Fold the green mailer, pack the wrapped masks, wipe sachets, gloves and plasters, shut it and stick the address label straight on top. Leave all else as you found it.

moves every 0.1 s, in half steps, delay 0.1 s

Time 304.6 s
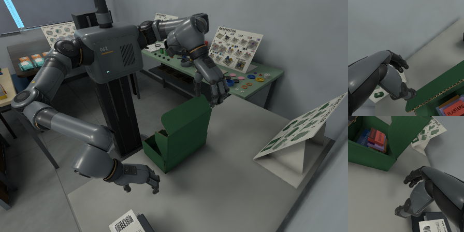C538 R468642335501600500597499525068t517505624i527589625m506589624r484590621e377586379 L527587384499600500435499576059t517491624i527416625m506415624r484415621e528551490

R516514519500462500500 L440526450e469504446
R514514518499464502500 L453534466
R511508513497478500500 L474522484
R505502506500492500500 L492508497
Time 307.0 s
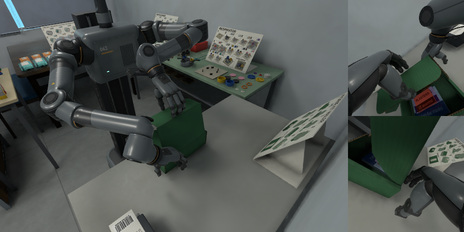C538 R491647357500600500582499557068t517505624i527589625m506589624r484590621e398589382 L493604391509599489434514573059t517491624i527416625m506415624r484415621e528558488

R529502542 L483528517493500493500t500499500
R511500520 L482540519490500490500
R501500506 L481554521486500488500m500500501e501522496
R500502500500500500500 L481562521489500487500t500499500m500500502e497530490
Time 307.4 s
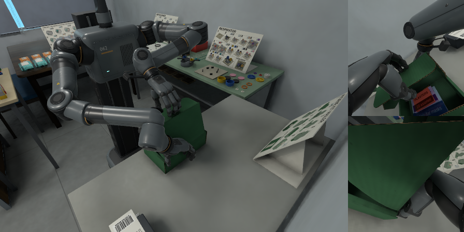C538 R500647368501600500582500557068t516504624i527589625m506589624r484590621e401591384 L489608395517596479435527571060t517492624i527416624m506415623r484415621e529561488

Re498498496 L486566517489500487500e495536489
Rt502500500e498496496 L492568511488500486500i500500501e492538487
Rt503500500 L498566503488500486500
L501562498489500485500
